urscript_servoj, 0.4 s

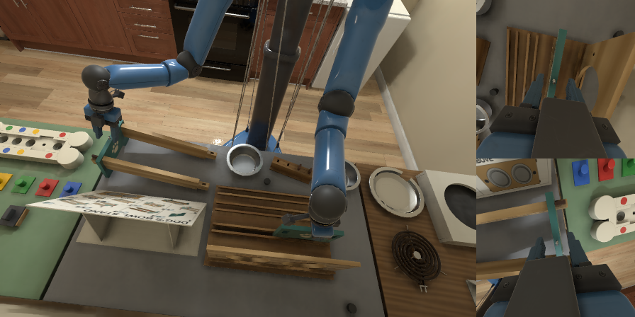R joints 33 26 86 2 -94 -42, 561 -517 168, 28 -13 -95, 14 -97 18, 46. L joints -2 45 54 -15 -102 100, 671 253 177, -5 26 -96, 98 18 0, 46. Torso joints 796. Base. Camera 902 14 833, -51 -7 -86, -27 96 8
servoj([0.5767, 0.4466, 1.5005, 0.0410, -1.6361, -0.7314]) # right
rq_move(130) # right
servoj([-0.0353, 0.7863, 0.9392, -0.2683, -1.7770, 1.7382]) # left
rq_move(130) # left
set_torso([0.796])
set_base([0.000, 0.000, 0.0000])

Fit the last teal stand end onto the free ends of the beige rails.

servoj([0.5826, 0.4426, 1.4967, 0.0444, -1.6272, -0.7217]) # right
servoj([-0.0356, 0.7854, 0.9413, -0.2686, -1.7781, 1.7381]) # left
set_base([0.000, 0.000, 0.0003])
